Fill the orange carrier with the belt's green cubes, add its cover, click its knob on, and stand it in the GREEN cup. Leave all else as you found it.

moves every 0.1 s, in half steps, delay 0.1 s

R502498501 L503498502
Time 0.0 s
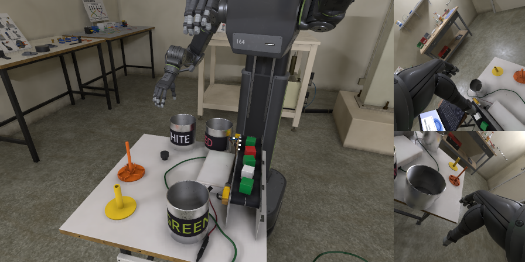C529 R470596489500600500452500412080t513490603i518589604m503590605r489590602l476588586e496568581 L501515401500600500548500588081t513510603i518411604m503410605r489410602l476412586e588478417

B504497500
B514489500
L498500499 B527479500
B537472500
L486506495 B541469500
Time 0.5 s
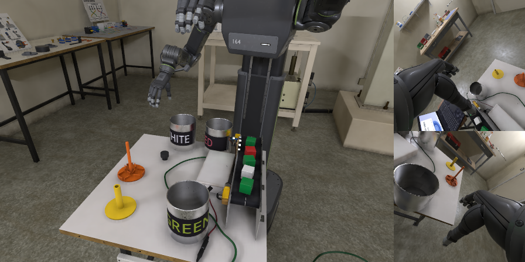C529 R462596486500600500452500412080t513490603i518589604m503590605r489590602l476588586e489568578 L494514398499600500548500588081t513510603i518411604m503410605r489410602l476412586e582478415

B540470500
B532476500
B519485500
hold
hold
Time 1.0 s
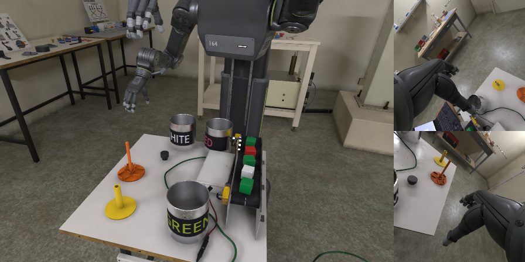C529 R442597477501600500452501412080t513490603i518589604m503590605r489590602l476588586e470568570 L473515389501600500548499588081t513510603i518411604m503410605r489410602l476412586e562478406

hold
hold
hold
hold
hold
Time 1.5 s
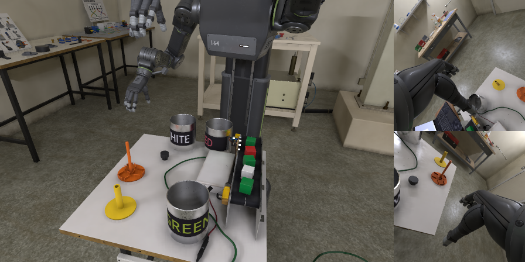C529 R443596477500600500452500412080t513490603i518589604m503590605r489590602l476588586e469568570 L474515390500600500548500588081t513510603i518411604m503410605r489410602l476412586e562478406

hold
R504498501
hold
hold
R502502501 L502502501
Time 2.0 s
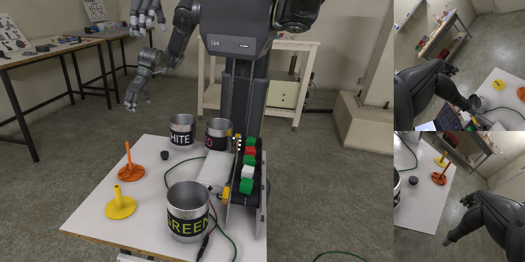C529 R443596477500600500452500412080t513490603i518589604m503590605r489590602l476588586e469568570 L474515390500600500548500588081t513510603i518411604m503410605r489410602l476412586e562478406

R502514501e498516499 L503514502e500516500
R502532501e498534499 L504532501e500534500
R502550501e500550500 L504550501e500552500
R502562501e503556500 L503562500e500560497
R502562501e503556500 L502562501e500560497
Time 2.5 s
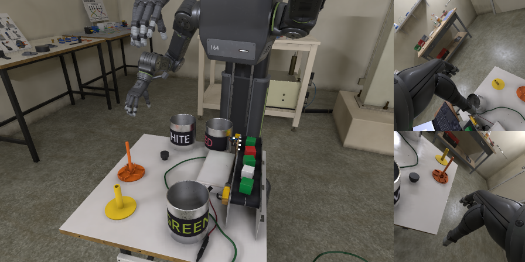C529 R443602477500600500452500412080t513490603i518589604m503590605r489590602l476588586e470572570 L474521390500600500548500588081t513510603i518411604m503410605r489410602l476412586e562483406

R503558500e503556500 L503558502e498558499
R503548500e498554499 L504548501e500552500
R503536500e494550498 L504536501e500546503
R502518501
hold
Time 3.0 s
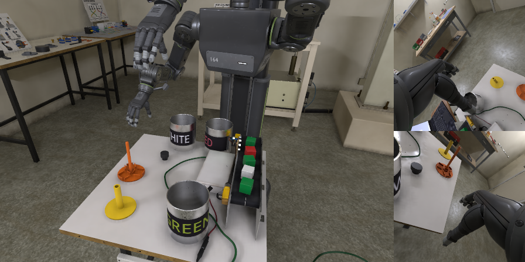C529 R443613477500600500452500412080t513490603i518589604m503590605r489590602l476588586e470583570 L474532390500600500548500588081t513510603i518411604m503410605r489410602l476412586e562494405

hold
hold
hold
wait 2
Li501500500r500513501l500504502
Li502500500m501500500r500537494l502524506
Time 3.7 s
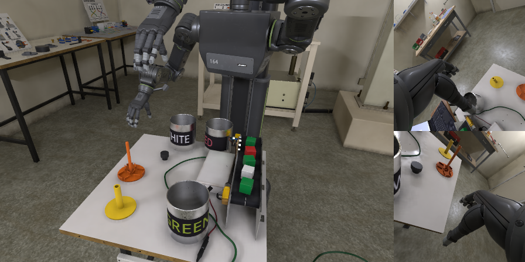C529 R443614477500600500452500412080t513490603i518589604m503590605r489590602l476588586e469585570 L474532390500600500548500588081t513510603i518411604m503410605r489410602l476412586e562496406

Lm502500500r502552471l505549493
Lr502539456l506549469
Lr502518465l504527462
Lr501503484l501506472
Lr500500497l500499489
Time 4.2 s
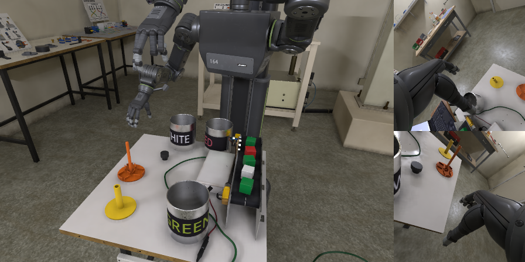C529 R443614477500600500452500412080t513490603i518589604m503590605r489590602l476588586e469585570 L474532390500600500548500588081t513511603i520411604m505410605r492467560l482468554e562496406

Lt500499500i500504501m500502500r500499496l500499496
L518514496502512501500t500493501i500510501m500507500e525498494
L538530489502528501500t500488501i500514501m500512500e558496486
L557544481504540501500t500485501i500512500m500512500e583500480
L567548478506544502500t500488500i500504500m500512500e591516476
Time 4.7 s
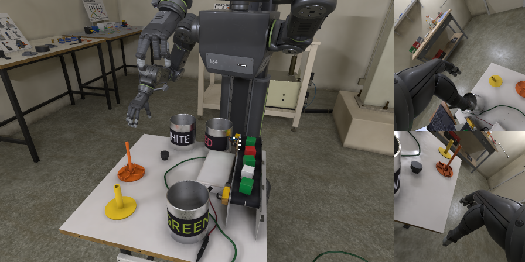C529 R443614477500600500452500412080t513490603i518589604m503590605r489590602l476588586e469585570 L477535389500600500556500583067t513501604i520424606m505420605r492466556l482467550e565495405

L570550478506546502500t500495500i500504500m500505500e592538472
L569550479506546502500t500498500i501500500m500501500e590558470
L569548479506546502500t500493500i500504500m500501500r500500499l500500499e587562475
L569550479506546502500t500499500i500499500m500501500r500501500l501500500e582560482
L569550479506546502500t500495500i500503500m500504500r500500499l501500500
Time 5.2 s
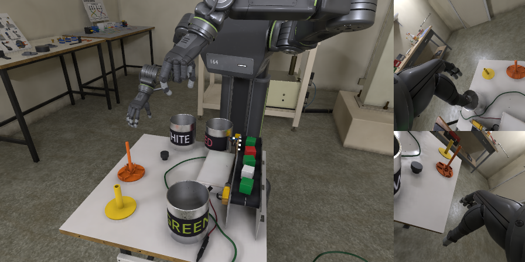C529 R443614477500600500452500412080t513490603i518589604m503590605r489590602l476588586e469585570 L491546384500600505580498560049t513490605i520429606m505427605r492466555l482467550e584503399

L567550481506546502500t500502500i500501500m500501500r500500501
L564552481506546502500i500501500r500499500
L563550480506546502500r500500501
L563552480504546501500r500500499
L563552480504546501500r500501500
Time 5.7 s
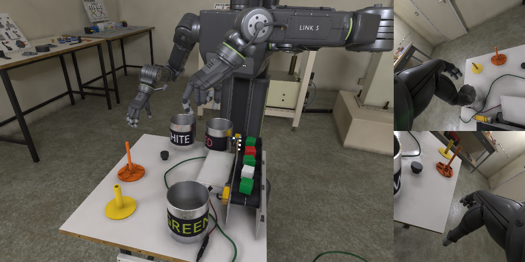C529 R444614477500600500452500412080t513490603i518589604m503590605r489590602l476588586e469585570 L505557380500600509595497530049t513491605i520430606m505429605r492466556l483467550e599515398

L564552481504546501500
L564552478506548502500
L564552478506548502500
L561550479504548501500r500499500e515534504
L561550479504546501500e507524500
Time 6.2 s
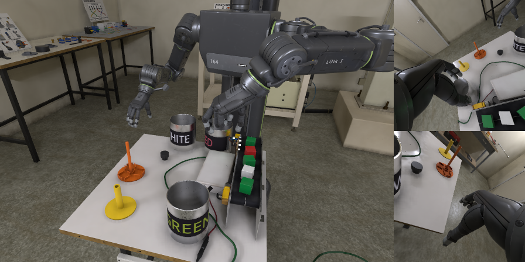C529 R444614477500600500452500412080t513490603i518589604m503590605r489590602l476588586e469585570 L518568376502599512600498496050t513492605i520430606m505429605r492467556l483467550e607525399

L563550480504546501500e504520501
L566552480504546501500e502520501
L566552482504546501500
L550560487504534501500
L529572495502520501500
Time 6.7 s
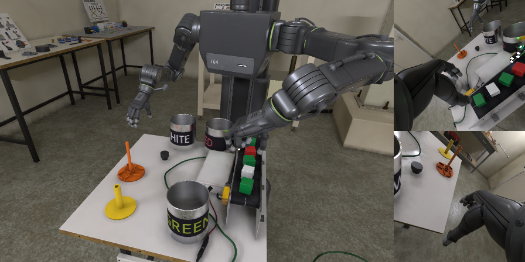C529 R444614477500600500452500412080t513490603i518589604m503590605r489590602l476588586e469585570 L532579371506599514593500463050t513492605i520430606m505429605r492466556l483467550e608530399

L510582500
L502584501
L499564502
hold
hold
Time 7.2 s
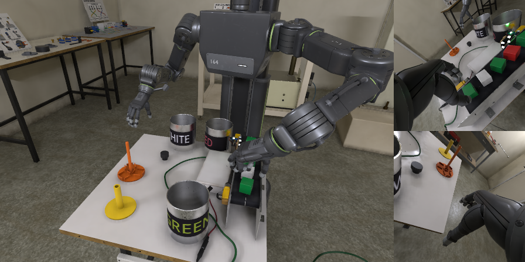C529 R444614477500600500452500412080t513490603i518589604m503590605r489590602l476588586e469585570 L534595371506599514591500458050t513492605i520430606m505429605r492466556l483467550e606537399

hold
hold
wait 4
L500514503
L499532504
L501548506
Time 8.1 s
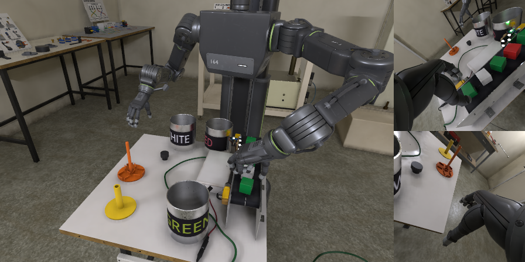C529 R444614477500600500452500412080t513490603i518589604m503590605r489590602l476588586e469585570 L534596371506599514591500458050t513492605i520430606m505429605r492466556l483467550e606538399

L502548504e488516499
L500534503
L502516501
hold
L502500501
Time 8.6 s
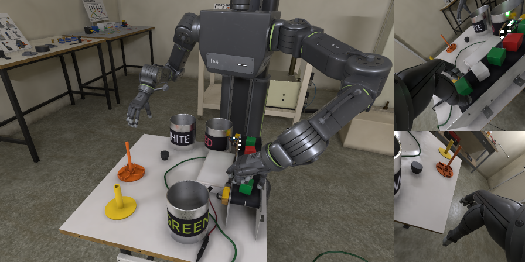C529 R444614477500600500452500412080t513490603i518589604m503590605r489590602l476588586e469585570 L534604371506599514591500458050t513492605i520430606m505429605r492466556l483467550e605541399

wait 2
Lt500495500i500504500m500505500
hold
Li500504500m500505500
Lt500496500i500505500m500505500
Lt500496500i500505500m500505500
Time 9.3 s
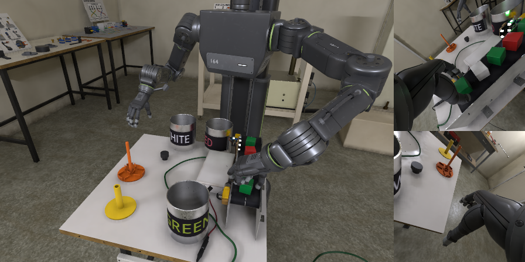C529 R444614477500600500452500412080t513490603i518589604m503590605r489590602l476588586e469585570 L534604371506599514591500458041t513487605i520434606m505434605r492466556l483467550e605541399

Lt500496500i500506500m500505500
Lt500496500i500506500m500505500
Lt500496500i500506500m500505500
Lt500496500i500506500m500505500
Lt500499500i500502500m500501500
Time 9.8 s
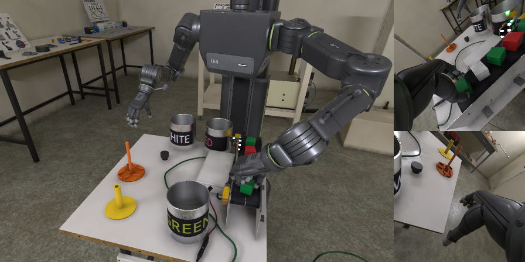C529 R444614477500600500452500412080t513490603i518589604m503590605r489590602l476588586e469585570 L534604371506599514591500458028t513482605i520442606m505441605r492466556l483467550e605541399

Lt500493499i499504499m500502499r500500499
Lt501487497i499506498m500505498r500500497l500500498
Lt501483495i499508497m500507497
Lt501484496l500500498
Lt501484496i499509498m500508498r500500498l500500498
Lr500500498
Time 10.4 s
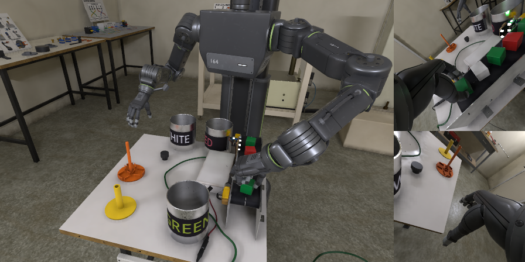C529 R444614477500600500452500412080t513490603i518589604m503590605r489590602l476588586e469585570 L534604371506599514591500458025t513481604i520443605m505443605r492466553l482467548e605541399

Lr500500498l501500498
hold
Lm499508497r500500498l500500498
hold
L500496503
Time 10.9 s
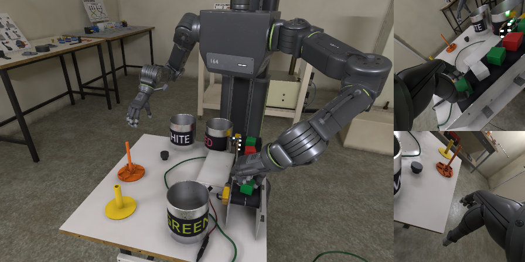C529 R444614477500600500452500412080t513490603i518589604m503590605r489590602l476588586e469585570 L534604371506599514591500458025t513481604i520443606m505443605r492466550l482467545e605541399

L500484503t502484496r500499498l500499499
L499470502
L499458502
L498454503500498500500
L487456510501492498500r499499499l500499499
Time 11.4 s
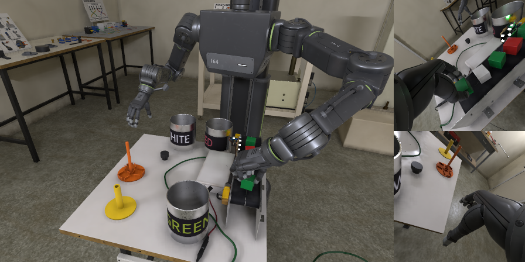C529 R444614477500600500452500412080t513490603i518589604m503590605r489590602l476588586e469585570 L534600371506599514591500458025t513481604i520443606m505443605r492465548l482466544e606540399

L475458516501486498500
L467460523500480500500
L465464523500476500500
L462476527502470501500
L461490525500462500500e507486500
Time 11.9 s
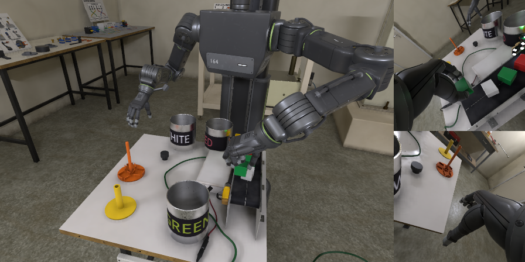C529 R444614477500600500452500412080t513490603i518589604m503590605r489590602l476588586e469585570 L527591375505599515596499472025t513481604i520443606m505443605r491465547l482465543e608536399

L459500527500458500500e509486502
L458504529499456502500e503486500
L458506529499456502500e503484500
L457506527500456503500
L457508527499458502500
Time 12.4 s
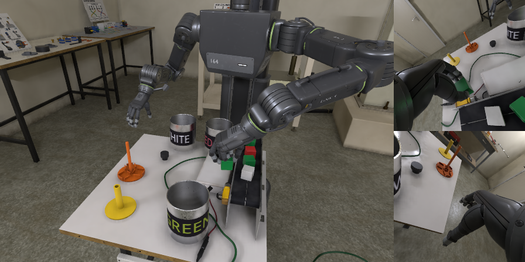C529 R444614477500600500452500412080t513490603i518589604m503590605r489590602l476588586e469585570 L519592380501599515600499500025t513481604i520443606m505443605r491465547l482465543e609533399

L454506528502458501500
L455506529500458500500
L457506530500456500500
L457506530499456502500
L457504530499456502500
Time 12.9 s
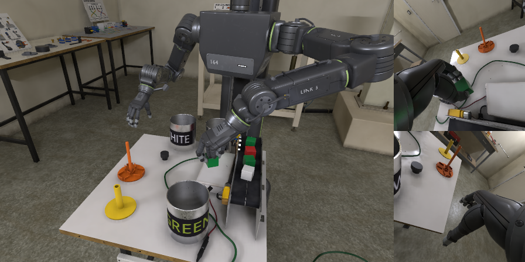C529 R444614477500600500452500412080t513490603i518589604m503590605r489590602l476588586e469586570 L510594385496599515595499530025t513481604i520443606m505443605r491465547l482465543e605530398

L457504530500456503500
L457504527502456501500
L457504527500456500500
L457504527499456502500
L455504529499456502500
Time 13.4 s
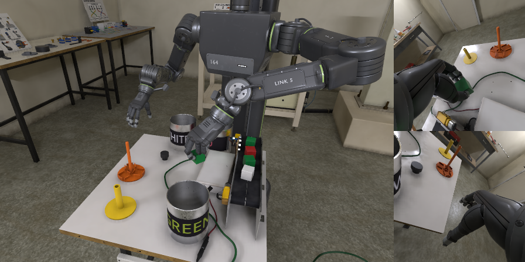C529 R444614477500600500452500412080t513490603i518589604m503590605r489590602l476588586e469586570 L500595391492599513581499559025t513481604i520443606m505443605r491465547l482465543e597531396

L457506527499454502500e435520496
L457506527499454502500
L457506527499456502500
L455504529499456502500
L455504529500456500500
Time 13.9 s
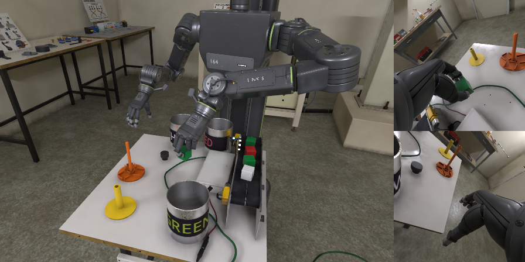C529 R443614477500600500452500412080t513490603i518589604m503590605r489590602l476588586e469585570 L491596396487599509558500582025t513481604i520443606m505443605r491465547l482465543e584535395

L455504529500456500500e414506510
L455508529500458500500e411504515
L449522531498466499500e409512521
L441540535498474499500e411530528
L433552539500480500500e407542537
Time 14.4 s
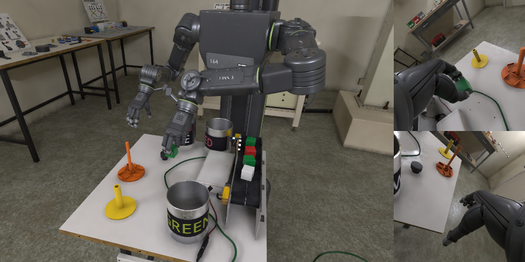C529 R443614477500600500452500412080t513490603i518589604m503590605r489590602l476588586e469585570 L480599402485599505531500595025t513481604i520443606m505443605r491465547l482465543e566538398

L429558541499482502500e405546546
L427558543499482502500e410546552
L429558541499484502500e414544558
L437550530499488502500t500484496r500499500e429540554
L446544519e448542549
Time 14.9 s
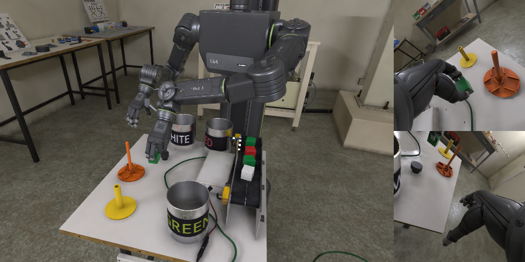C529 R443614477500600500452500412080t513490603i518589604m503590605r489590602l476588586e469585570 L465611410485599503519500598025t513481604i520443606m505443605r491465547l482465543e547547407

L453536509e463546545
L457534507e469548544
L460532507e469540544
L462532507e469536544
L475522503e479524531
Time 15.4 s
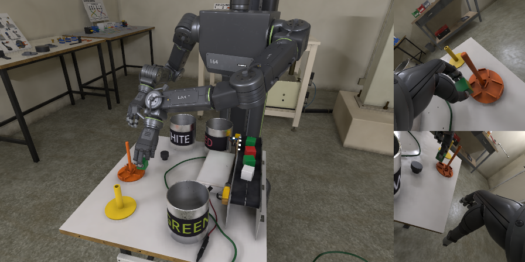C529 R443614477500600500452500412080t513490603i518589604m503590605r489590602l476588586e469585570 L454619413485599503516500599025t512481604i520444606m505443605r491464547l482465543e538556417

L487512500
hold
hold
hold
hold
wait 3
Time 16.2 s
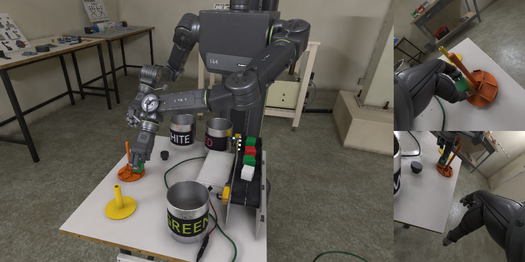C529 R443614477500600500452500412080t513490603i518589604m503590605r489590602l476588586e469585570 L452622413485599503517500599025t512481604i520444606m505443605r491464547l482465543e535559421

hold
L503500500498498499500
L500504500497496500500
L500506500
L500510500
L502510501t502484496
L502512501e500516510
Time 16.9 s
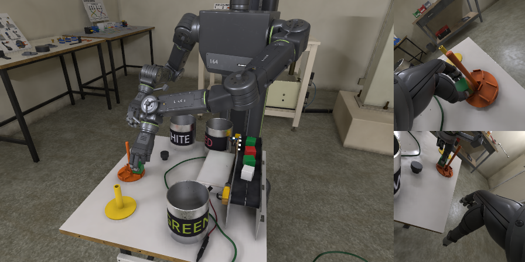C529 R443614477500600500452500412080t513490603i518589604m503590605r489590602l476588586e469585570 L451623413485599501515501599025t512481604i520444606m505443605r491464547l482465543e534560422

L502512501e500520513
L502512501e503520512
Le501514508
hold
hold
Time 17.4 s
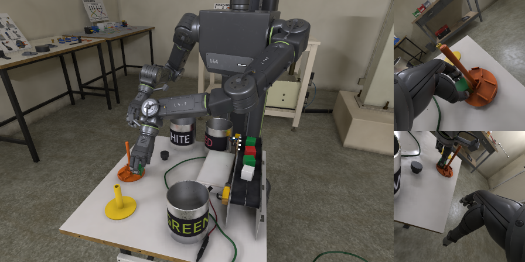C529 R443614477500600500452500412080t513490603i518589604m503590605r489590602l476588586e469585570 L451626413485599501515501599025t513481604i520444606m505443605r491464547l482465543e535563424

hold
Lt501488497i499507498m500506498
Lt500496499i500502499m500502499
Lt500501500i500499500m500499500
Lt500501500i500498500
Lt500501500i500498500m500498500
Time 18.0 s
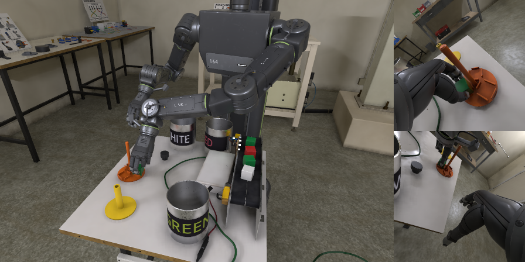C529 R443614477500600500452500412080t513490603i518589604m503590605r489590602l476588586e469585570 L451626413485599501515501599028t513483604i520442606m505442605r491464547l482465543e535563424

Lt500502500i500498500m500497500
Lt500505500i500493500m500494500r500501501l500501501
Lt500506500i500491500m500492500r500500503l500500502
Lt500504500r500501504l500501503
Ll501501505
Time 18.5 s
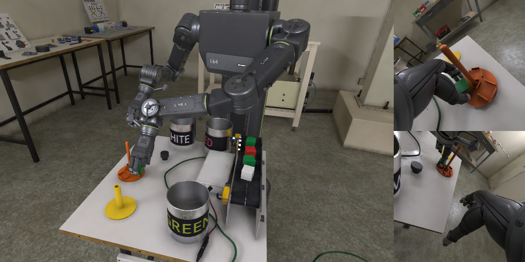C529 R443614477500600500452500412080t513490603i518589604m503590605r489590602l476588586e469585570 L451626413485599501515501599041t513488604i520434606m505434605r491464549l481465544e535563424

Li500499500r500502504l500501503
Lr500501504l500500502
Lr500501503l500500501
hold
Lr500500501l500500501
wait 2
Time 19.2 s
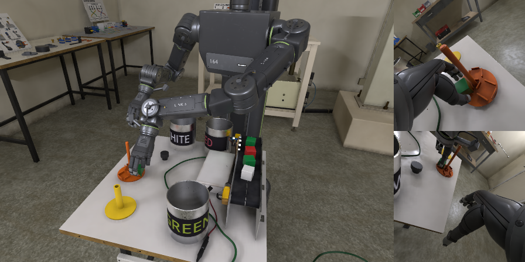C529 R443614477500600500452500412080t513490603i518589604m503590605r489590602l476588586e469585570 L451626413485599501515501599044t513489604i520432606m505432605r492466555l481466549e535563424

L504484501
L506470499
L507458498
L508454499e506476479
L522446497e509444459
L539438492e516416442
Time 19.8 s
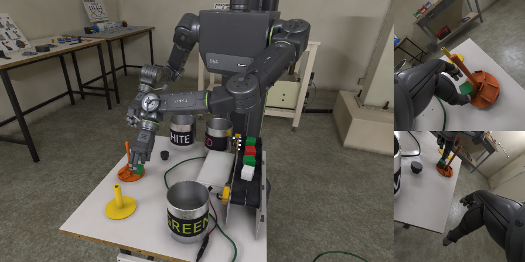C529 R443614477500600500452500412080t513490603i518589604m503590605r489590602l476588586e469585570 L452620412484599501515501599044t513489604i520432606m505432605r492466555l481466549e536561421

L552432487e524400435
L559430485e529398442
L561428486e533402450
L561430486e538402456
L569436479501510496500e550402457
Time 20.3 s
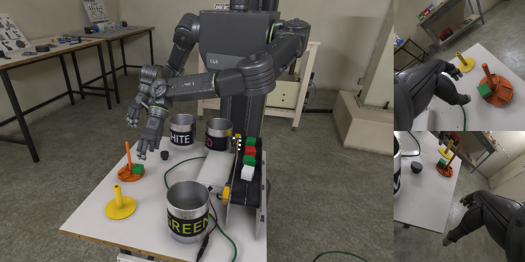C529 R443614477500600500452500412080t513490603i518589604m503590605r489590602l476588586e469585570 L461607410484599500515502599044t513489604i520432606m505432605r492466555l481466549e541542409

Re500498500 L574442468499518494500e560396460
L582446462500526493500e573400463
L585450461500528493500e587418465
L585448464502530494500e596434470
L585448464501530496500e605446474
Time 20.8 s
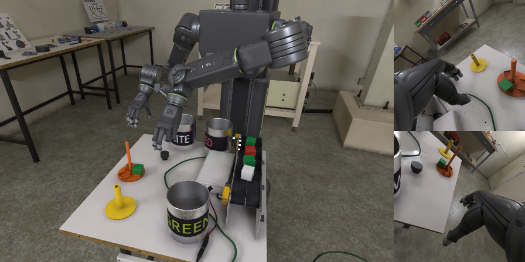C529 R443614477500600500452500412080t513490603i518589604m503590605r489590602l476588586e469585570 L476594404486599502528502596044t513489604i520432606m505432605r492466555l481466549e555522401

L584448466499530494500e613462477
L584450466499530494500
L582450464499530494500
L583454460499530494500
L587464451499530494500
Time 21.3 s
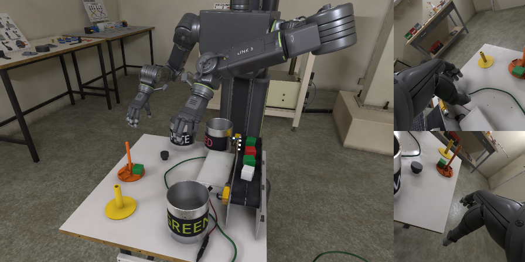C529 R443614477500600500452500412080t513490603i518589604m503590605r489590602l476588586e469585570 L494584397491599504548501588044t513489604i520432606m505432605r492466555l481466549e578514397

L593476440498530496500e620486513
L594484433498530496500
L593486430497530498500
L592486429497528498500
L590486428497528498500
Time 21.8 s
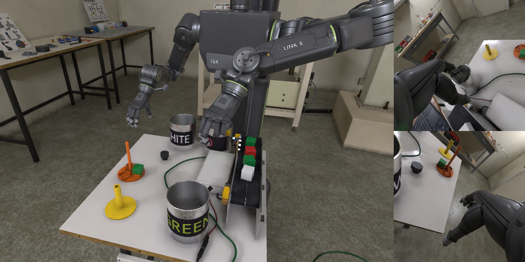C529 R444614477500600500452500412080t513490603i518589604m503590605r489590602l476588586e469585570 L514578383495600504568501574044t513489604i520432606m505432605r492466555l481466549e607512401

L589486429497530498500
L589486429495530496500e575524530
L589486432495530496500e564524528
L591486433495530496500
L590488435495530496500
